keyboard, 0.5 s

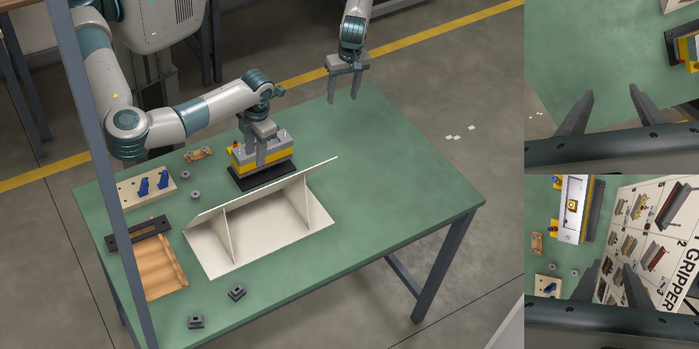R 5 1266 1126, 0 100 0, 56 1 -83, 42. L 279 1319 1428, -1 100 0, -96 -1 -29, 68. Base. Camera 1506, 1 77 64, 100 -2 0

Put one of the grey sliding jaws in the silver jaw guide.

R> a18 r51 s129 q4
